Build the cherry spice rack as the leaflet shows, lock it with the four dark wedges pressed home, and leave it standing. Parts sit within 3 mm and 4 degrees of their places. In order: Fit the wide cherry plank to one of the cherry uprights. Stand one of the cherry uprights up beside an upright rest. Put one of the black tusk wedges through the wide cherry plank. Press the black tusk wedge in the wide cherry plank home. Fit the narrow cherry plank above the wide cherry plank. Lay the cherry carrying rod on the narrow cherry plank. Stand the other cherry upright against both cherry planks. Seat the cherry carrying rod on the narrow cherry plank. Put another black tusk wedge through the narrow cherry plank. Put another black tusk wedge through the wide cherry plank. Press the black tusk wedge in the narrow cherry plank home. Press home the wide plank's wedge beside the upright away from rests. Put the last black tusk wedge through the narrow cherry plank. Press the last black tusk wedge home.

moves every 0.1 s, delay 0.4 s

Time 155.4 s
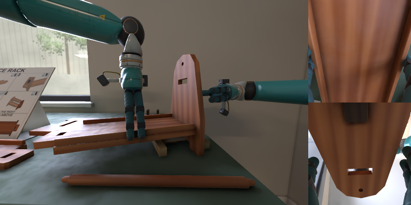C506 R532500334404505474526501404126t500425645i512574646m488574647e620498281 L484520321501600502474499596126t500576645i512422644m488422645e413451295 E491506

Rt500478485i500523487m500523487
Rt500478482i500523484m500523484
Rt500485487
hold
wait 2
R498500499t500504504i500495503m500495503
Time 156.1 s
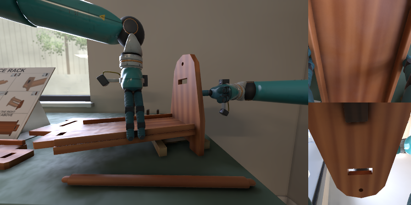C506 R532500334404505474526500404126t500403630i512597633m488597633e620498281 L484520321501600502474499596126t500576645i512422644m488422645e413451295 E491506

R496500499t500505505i500494504m500494504
R493500498t500505504i500494503m500494503
R491500498t500506505i500495503m500494503
R489500496t500506505i500496503m500496503
R487500495t500503502i500498501m500498501
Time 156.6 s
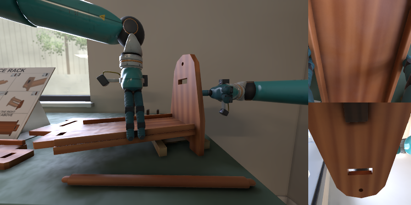C506 R531500333404505474527500404126t500400628i512598631m488599631e620498281 L484520321501600502474499596126t500576645i512422644m488422645e413451295 E491506

R488500496t500505503i500495503m500495503
R490500498t500499500i500499500m500499500
R493499499t500499499i500501499m500501499
R496499499t500498499
hold
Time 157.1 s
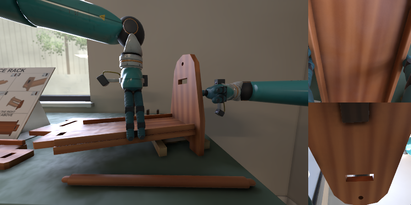C506 R525500331404505474527500404126t500408634i512591635m488591635e619500282 L484520321501600502474499596126t500576645i512422644m488422645e413451295 E491506

hold
hold
Rt500505504i500496503m500496503
Rt500506505i500495504m500495504
Rt500506505
Rt500507504i500495503m500496503
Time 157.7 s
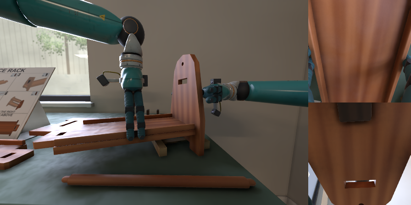C506 R523500331404505474526500404126t500407634i512592635m488592635e618500283 L484520321501600502474499596126t500576645i512422644m488422645e413451295 E491506

Rt500508505i500495503m500496503
Rt500507504i500496503m500496503
Rt500501501i500497503m500496503
Rt500499499i500497503m500495503
Ri500495503m500495503
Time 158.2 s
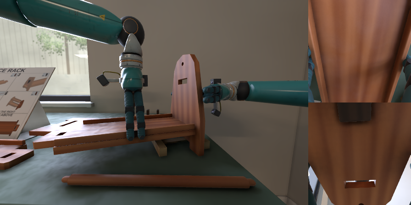C506 R523500331404505474526500404126t500416640i512585639m488586639e618500283 L484520321501600502474499596126t500576645i512422644m488422644e413451295 E491506

Ri500493504m500495503
Ri500497501m500495503
Rm500495503
Rm500495502
Rt500501501m500499500
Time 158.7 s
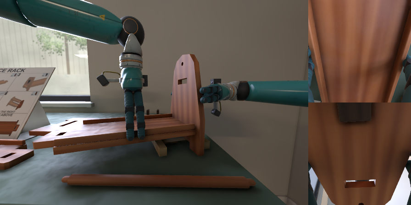C506 R523500331404505473527500404126t500416640i512581643m488579644e618500283 L484520321501600502474499596126t500576645i512422644m488422645e413451295 E491506

Rt500511505i500491504m500492503
Rt500522508i500482506m500484505
Rt500530510i500475508m500476507
Rt500528509m500477506
Rt500530509i500474508m500476506
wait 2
Rt500522507i500481506m500482505
Rt500507503i500494502m500494502
Rt500499500i500501500m500501500
Rt500498499i500502499m500502500
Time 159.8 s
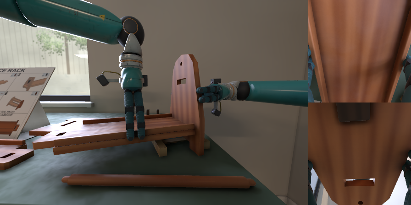C506 R523500331404505474526500404126t500417641i512579643m488575646e618500283 L484520321501600502473499596126t500576645i512422644m488422645e413451295 E491506

Rt500498498i500503498m500503499
Rt500497497i500504497m500503498
Rt500495496i500508494m500511492
Rt500497498i500506496m500509494
Rt500499500i500502499
Rt500501501i500499501m500502499
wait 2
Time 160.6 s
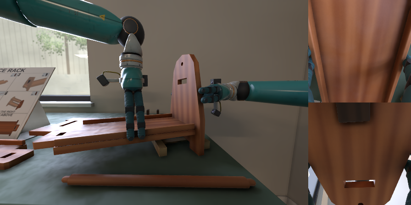C506 R523500331404505474526500404126t500412637i512587638m488584640e618500283 L484520321501600502473499596126t500576645i512422644m488422645e413451295 E491506

R498500500
R496500500
R496500500
R497501500
R498501500
R499500500
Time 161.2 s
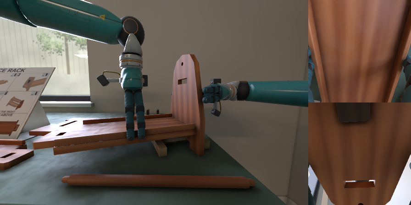C506 R522500331404505474526500404126t500413638i512586639m488586639e618500283 L484520321501600502473499596126t500576645i512422644m488422645e413451295 E491506

hold
hold
Rt500505504i500496503m500494504
hold
Rt500506504i500495503m500494504
Rt500503501i500500499m500494503
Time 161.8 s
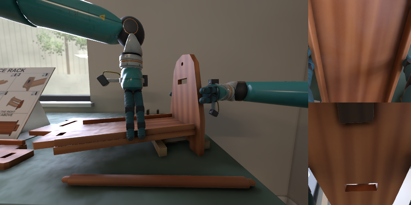C506 R521500331404505474526500404126t500413638i512586639m488586639e618500283 L484520321501600502473499596126t500576645i512422644m488422645e413451295 E491506

Rm500494503
Rt500507503i500495503m500496502
Rt500517507i500485507m500488505
Rt500528509i500479509m500479507
Rt500530509i500477508m500476507
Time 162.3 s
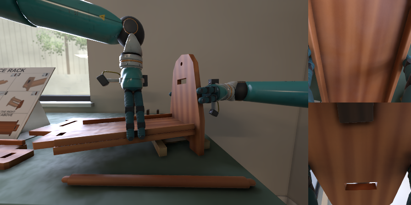C506 R521500331404505474527500404126t500417641i512585640m488580644e618500283 L484520321501600502473499596126t500576645i512422644m488422645e413451295 E491506

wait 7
R501501500
R501502501 L501498500
R502502501 L502498500
R503503501 L502498501500501500500
R503503501 L501497500
